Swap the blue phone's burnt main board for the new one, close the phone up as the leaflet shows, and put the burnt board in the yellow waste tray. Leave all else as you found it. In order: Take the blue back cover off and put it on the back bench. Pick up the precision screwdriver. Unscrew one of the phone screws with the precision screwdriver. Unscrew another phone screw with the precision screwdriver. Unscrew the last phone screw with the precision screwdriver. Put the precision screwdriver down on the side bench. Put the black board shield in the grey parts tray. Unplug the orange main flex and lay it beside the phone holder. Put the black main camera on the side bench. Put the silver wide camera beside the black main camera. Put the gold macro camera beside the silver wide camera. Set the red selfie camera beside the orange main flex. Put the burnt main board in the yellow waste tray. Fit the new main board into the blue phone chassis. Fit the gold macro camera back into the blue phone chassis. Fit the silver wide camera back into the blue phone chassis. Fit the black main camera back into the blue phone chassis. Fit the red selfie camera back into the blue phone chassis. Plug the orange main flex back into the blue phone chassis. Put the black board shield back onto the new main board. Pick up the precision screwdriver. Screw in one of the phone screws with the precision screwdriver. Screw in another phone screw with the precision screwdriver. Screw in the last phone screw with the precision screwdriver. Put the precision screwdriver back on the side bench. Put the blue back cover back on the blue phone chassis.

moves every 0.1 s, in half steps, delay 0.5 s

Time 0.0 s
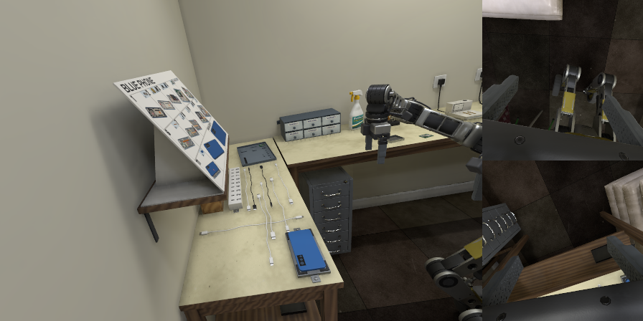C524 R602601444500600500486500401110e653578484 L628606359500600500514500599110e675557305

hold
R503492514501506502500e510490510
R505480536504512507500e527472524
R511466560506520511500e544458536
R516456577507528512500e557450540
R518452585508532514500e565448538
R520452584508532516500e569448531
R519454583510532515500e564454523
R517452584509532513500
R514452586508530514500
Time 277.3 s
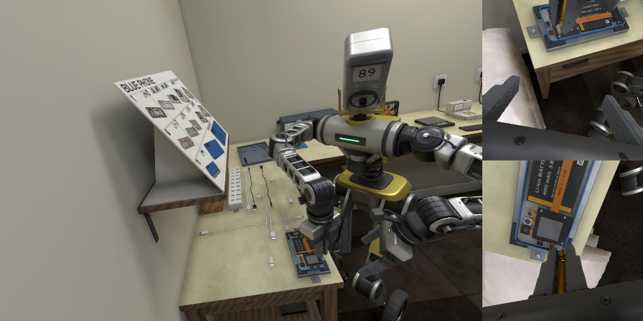C524 R534641377500600500585500553009e521581448 L559638369445579528546500589108e661600356

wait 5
R499502498
hold
R499504498
R499506498500494500500
R499506498500456500500
R499506498500416500500
R500506500500398500500
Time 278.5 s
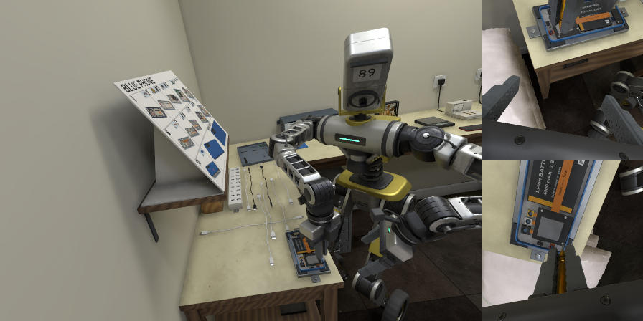C524 R534641377500600500584500553009e521581448 L559638369445579528546500589108e661600356

R500506500498394501500
R498506501498392501500
R498506501500392500500
R500506500500394500500
R500506500501394502500
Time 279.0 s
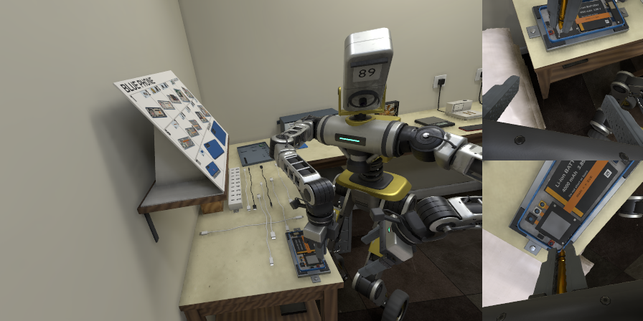C524 R534641377500600500546500589009e521581447 L559638369445579528546500589108e661600356

R498506501501394502500
R498506501500394500500
R497506499500394500500
R497508499500394500500
R497506499501392502500
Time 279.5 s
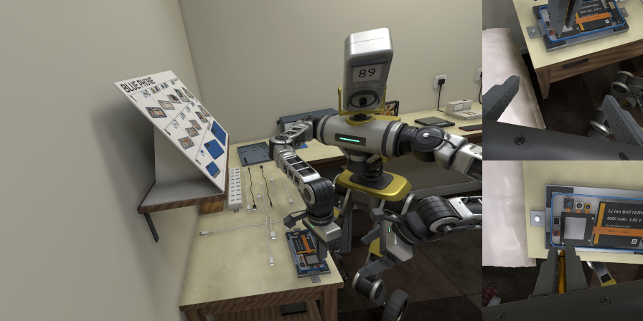C524 R534641377500600500449500586009e520582448 L559638369445579528546500589108e661600356

R498506501501392502500
R497506499500394500500
R497508499500394500500
R499508498500394500500
R500508500498394501500
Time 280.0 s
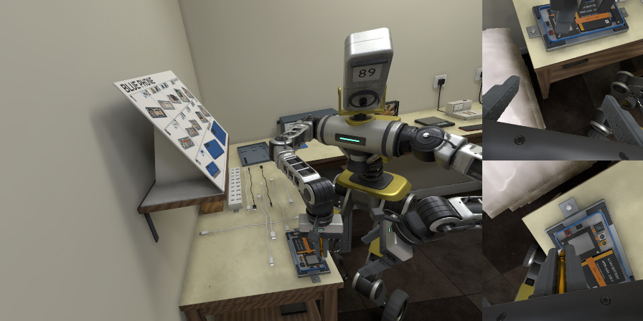C524 R534641377500600500400500502009e520583448 L559638369445579528546500589108e661600356

R500508500498394501500
R499508498500392500500
R499508498502392499500
R499508498500394500500
R500508500498394501500
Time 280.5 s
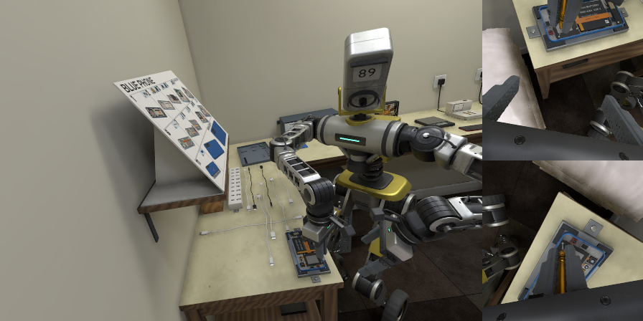C524 R534641377500600500454500411009e520584448 L559638369445579528546500589108e661600356

R499508498500394500500
R499508498500394500500
R499506498500392500500
R499506498500392500500
R499506498500402500500
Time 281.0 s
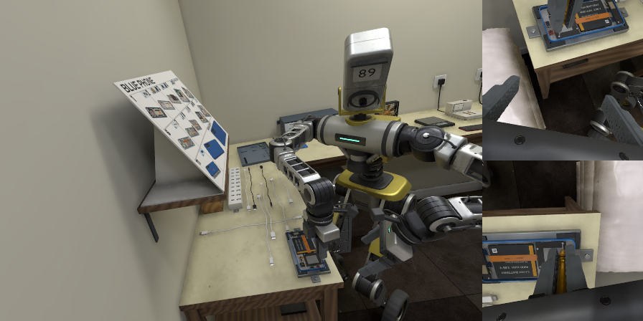C524 R534641377500600500542500409009e520584448 L559638369445579528546500589108e661600356

R500506500498438501500
hold
R499506498500496500500
hold
hold
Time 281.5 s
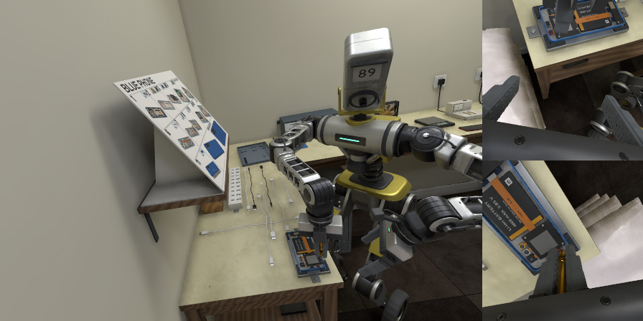C524 R534641377500600500600500491009e520585448 L559638369445579528546500589108e661600356

R500504500
R500502500
R500500500
R499498498500508500500
R499498498500546500500
R500498500500584500500
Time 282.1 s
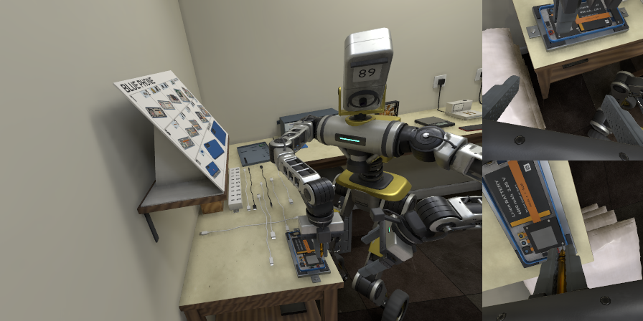C524 R534641377500600500600500496009e520585448 L559638369445579528546500589108e661600356

R500500500500600500500
R500500500500604500500
R502500499500606500500
R500498500500606500500
R500500500500606500500
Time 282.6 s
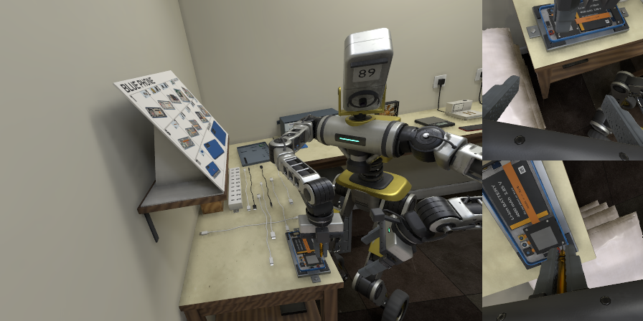C524 R534640377500600500596500471009e520584448 L559638369445579528546500589108e661600356

R500500500500606500500
R500500500500604500500
R500500500500604500500
R500500500500606500500
R498500501498606501500
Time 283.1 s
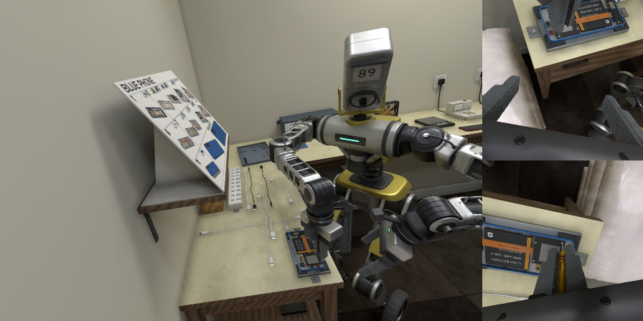C524 R534640377500600500527500404009e520584448 L559638369445579528546500589108e661600356

R499500503498606501500
R501500502500606500500
R500500500502606499500
R500500500500606500500
R500500500500604500500
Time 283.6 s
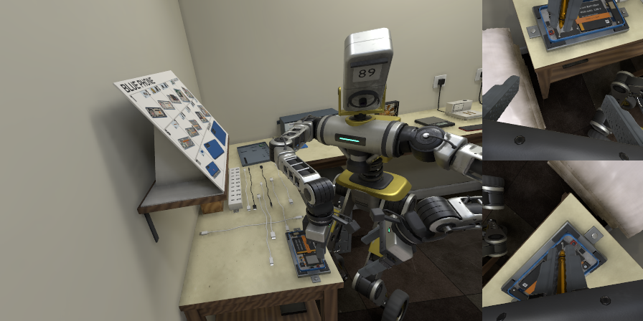C524 R534640377500600500433500426009e520583448 L559638369445579528546500589108e661600356

R500500500500604500500
R500502500500606500500
R500502500500606500500
R500500500500606500500
R502500499500606500500
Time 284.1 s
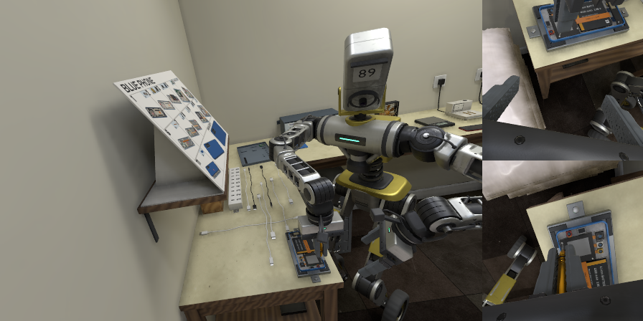C524 R534640377500600500404500528009e520583448 L559638369445579528546500589108e661600356

R500500500500606500500
R498500501500606500500
R498500501500604500500
R500498500500604500500e502488499
R500498500500606500500
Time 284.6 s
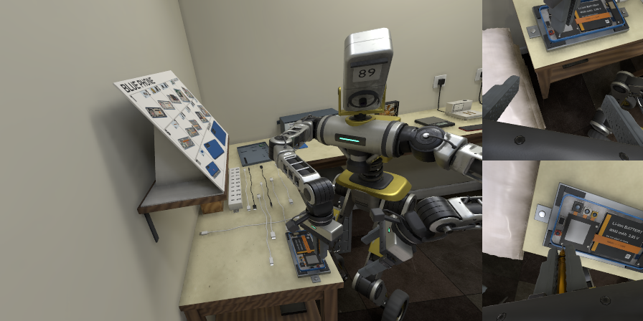C524 R534640377500600500464500593009e520582448 L559638369445579528546500589108e661600356

R500500500500598500500
R500502500500560500500
R500500500500522500500
hold
hold
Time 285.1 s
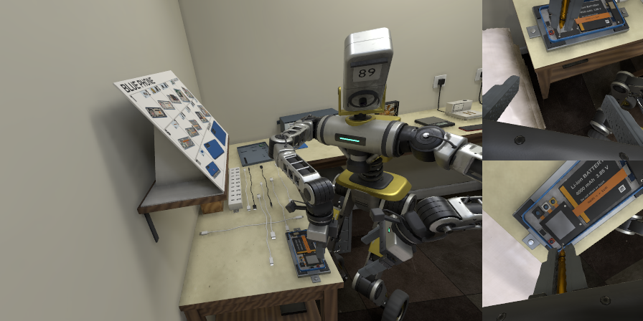C524 R534640377500600500560500580009e521580448 L559638369445579528546500589108e662599356

R502500499
hold
hold
hold
hold
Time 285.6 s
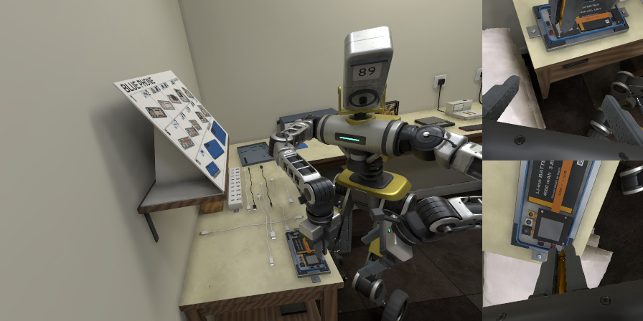C524 R534640377500600500585500552009e521580448 L559638369445579528546500589108e662599356

R500502500
R500504500
R500506500500492500500
R500506500500454500500
R500506500500416500500
R500506500500398500500
R502506499500394500500
R500506500500392500500
R500506500500392500500
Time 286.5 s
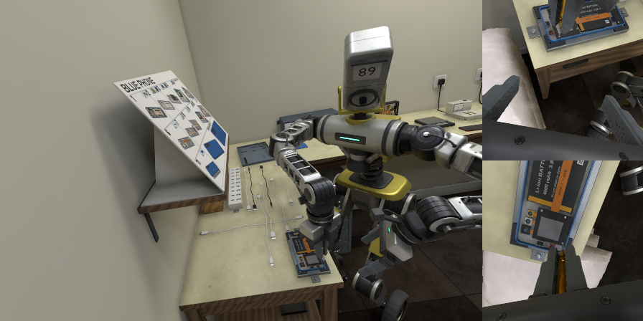C524 R534641377500600500581500558009e521580448 L559638369445579528546500589108e662599356

R500506500500394500500
R500506500500394500500
R500506500500392500500
R500506500500392500500
R500506500500392500500
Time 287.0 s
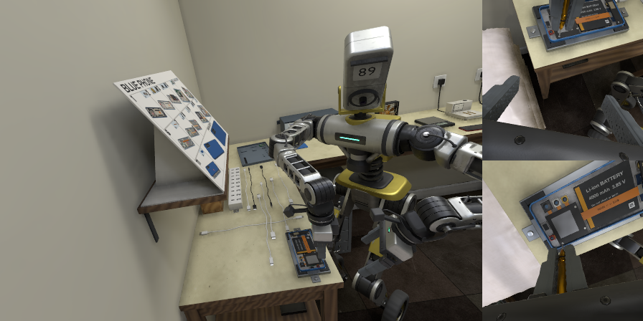C524 R534641377500600499498501600009e520581448 L559638369445579528546500589108e662599356

R500506500500394500500
R500506500500394500500
R500506500500392500500
R500506500500392500500
R499506498500394500500
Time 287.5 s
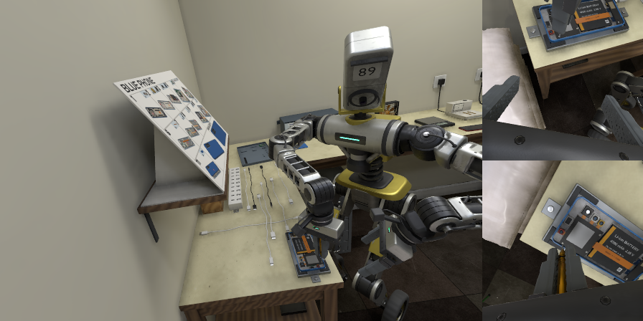C524 R534641377500600500414500551009e520582448 L559638369445579528546500589108e662599356

R500506500500394500500
R500506500500392500500
R502506499500392500500
R502506499500394500500
R502506499500394500500
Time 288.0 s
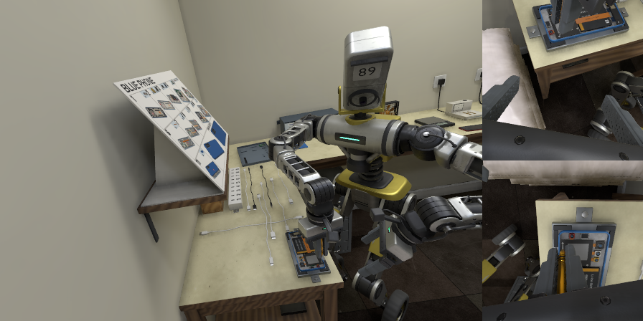C524 R534640377500600500412500453009e520583448 L559638369445579528546500589108e662599356

R502506499500392500500
R502506499500392500500
R502506499500392500500
R502506499500392500500
R502506499500394500500
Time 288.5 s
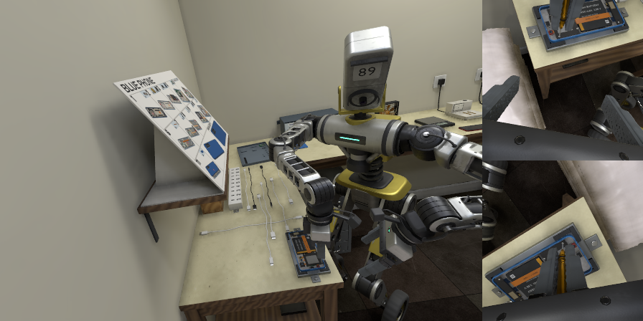C524 R534640377500600500492500400009e520583448 L559638369445579528546500589108e662599356

R502506499500394500500
R502506499502400499500
R502506499502436499500
hold
hold
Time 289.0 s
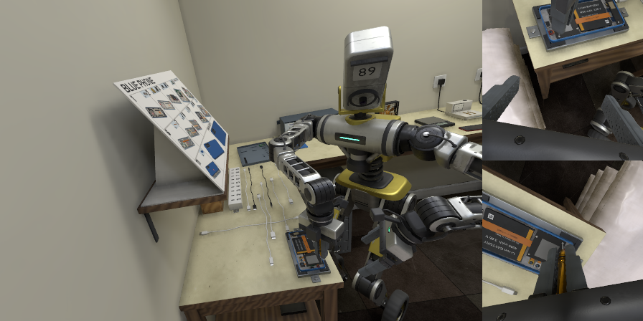C524 R534640377499600500581500441009e520584448 L559638369445579528546500589108e662599356

hold
R502504499
R502502499
R502500499
R500498500499506498500
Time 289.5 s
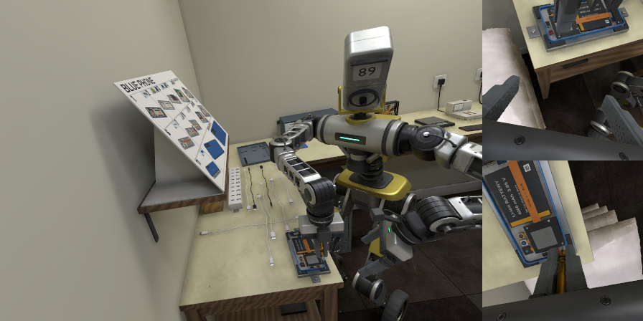C524 R534640377500600500600500495009e521584448 L559638369445579528546500589108e662599356

R500498500500542500500
R500498500500580500500
R500500500500594500500
R500500500500598500500
R500500500500598500500
R500500500500598500500
R500500500500600500500
R500500500498600501500
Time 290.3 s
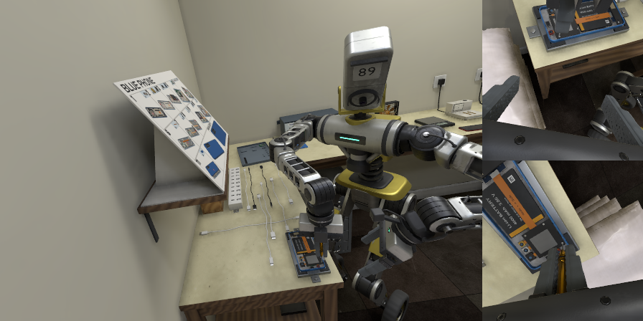C524 R534640377500600500585500448009e520584448 L559638369445579528546500589108e662599356

R500500500498598501500
R499500498500598500500
R499500498502598499500
R500500500500598500500
R501500502500600500500
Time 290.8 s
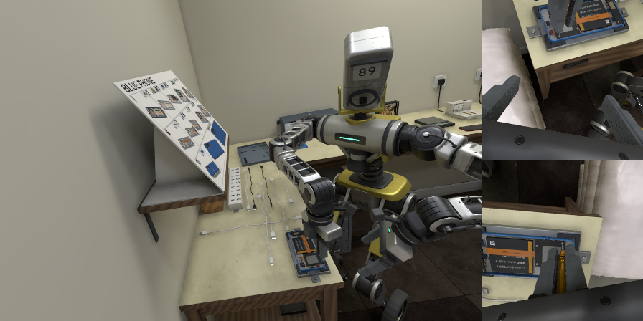C524 R534640377500600500516500401009e520583448 L559638369445579528546500589108e662599356

R501500502500600500500
R500500500500598500500
R500500500500598500500
R500500500500600500500
R500498500500598500500
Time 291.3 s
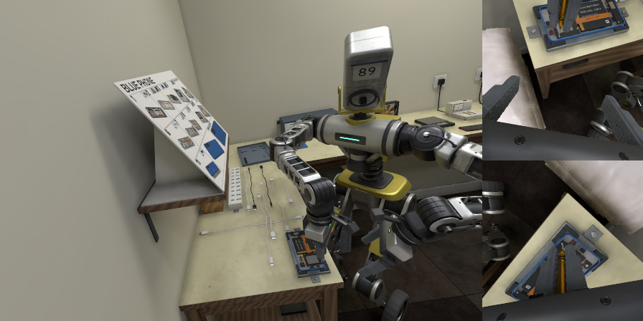C524 R534640377500600500429500429009e520583448 L559638369445579528546500589108e662599356

R500500500500598500500
R500500500500600500500
R500500500500600500500
R500500500500592500500
R500500500500556500500
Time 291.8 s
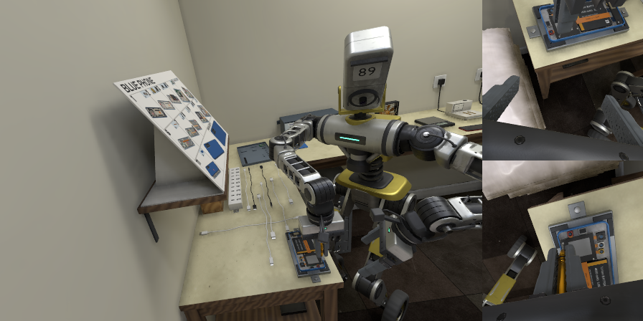C524 R534640377500600500401500517009e520582448 L559638369445579528546500589108e662599356

hold
R500500500500502500500
hold
hold
hold
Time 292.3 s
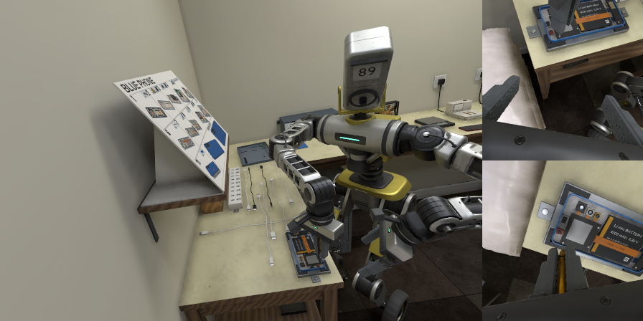C524 R534640377500600500451500587009e520581448 L559638369445579528546500589108e662599356

R501502502
hold
hold
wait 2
R498502501
hold
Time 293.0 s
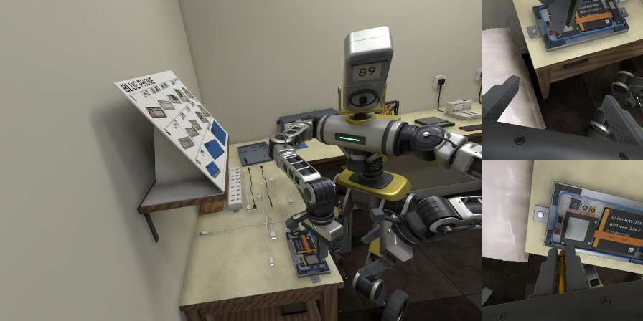C524 R534640377500600500453500589009e520581448 L559638369445579528546500589108e662599356

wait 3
R500504500
R500506500
R499506498500494500500
R499508498500458500500
R499508498500420500500
R500508500500404500500
R500508500500400500500
R500508500500400500500
R500508500500400500500
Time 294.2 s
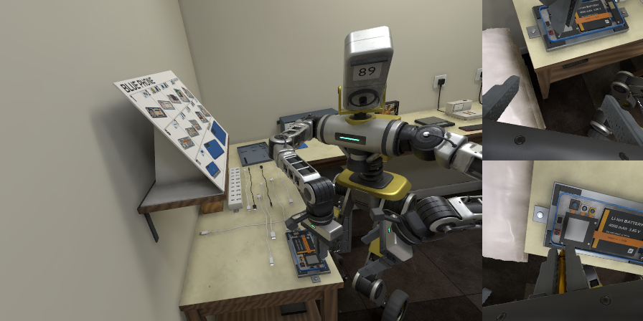C524 R534640377500600500448500585009e520582448 L559638369445579528546500589108e662599356

R500508500500400500500
R500508500500400500500
R500508500500400500500
R500508500500400500500
R500508500502400499500
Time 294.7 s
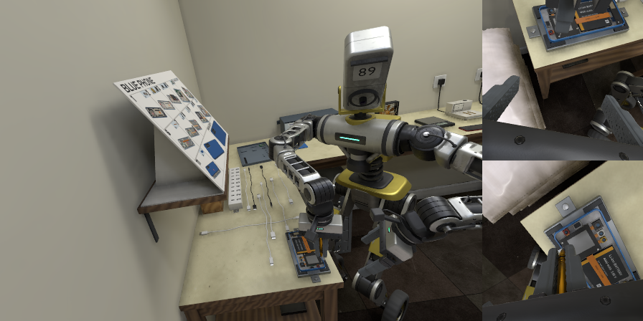C524 R534640377500600500401500511009e520582448 L559638369445579528546500589108e662599356

R500508500502400499500
R500508500500400500500
R500508500500398500500
R500508500500398500500
R501506502501400502500
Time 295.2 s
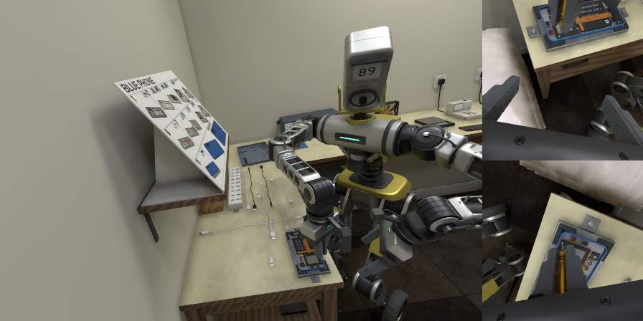C524 R534640377500600499433500426009e520583448 L559638369445579528546500589108e662599356

R501506502501400502500
R502506499502400499500
R500506500502400499500
R500508500500400500500
R500508500500400500500
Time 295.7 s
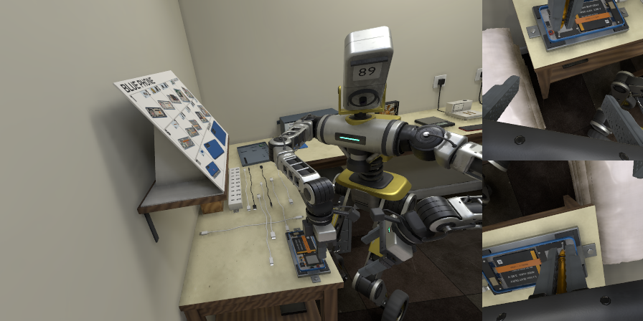C524 R534640377500600499522499403009e520584448 L559638369445579528546500589108e662599356

R500508500502406499500
R500508500503442501500
R501508502501480502500
R501508502500496500500
hold
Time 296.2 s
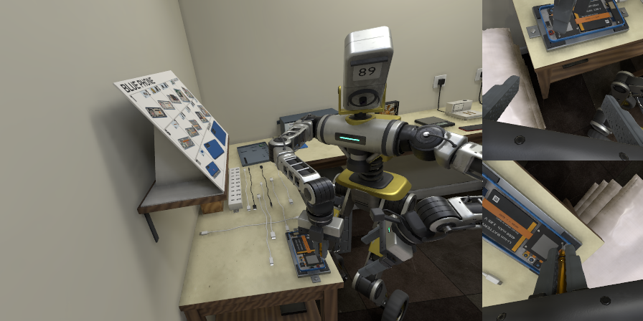C524 R534640377500600499596500470009e520584448 L559638369445579528546500589108e662599356

hold
hold
R500504500
R500500500
R500496500
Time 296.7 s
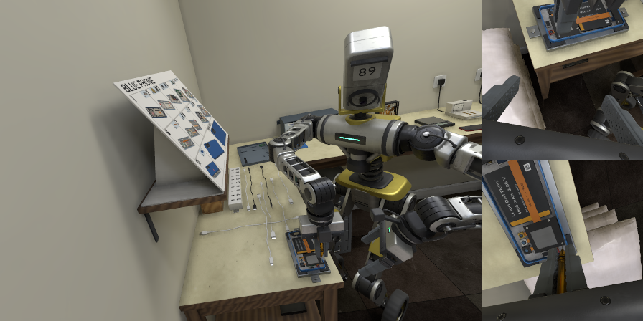C524 R534640377500600499600500496009e520584448 L559638369445579528546500589108e662599356

R500492500
hold
hold
hold
R500500500500514500500
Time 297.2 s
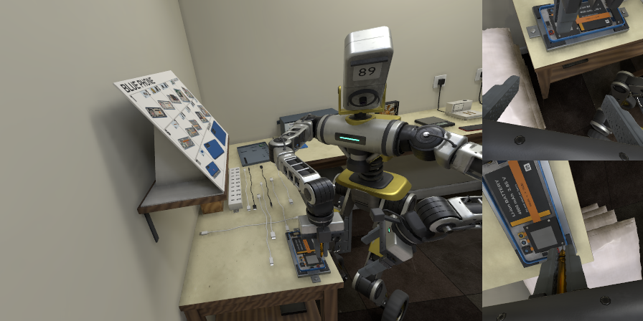C524 R534640377500600500600500496009e520584448 L559638369445579528546500589108e662599356

R500500500500530500500
R497500499500534500500
R496500497500534500500
R496500497500536500500
R495500498500536500500
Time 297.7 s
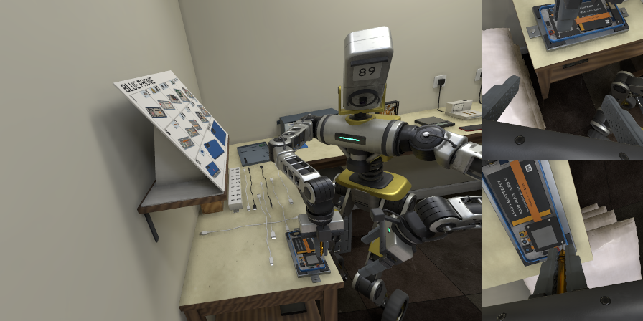C524 R534639377500600500600500494009e520584448 L559638369445579528546500589108e662599356

R495500498500534500500
R495502498500534500500
R495502498500534500500
R495502498500534500500
R494500497500534500500
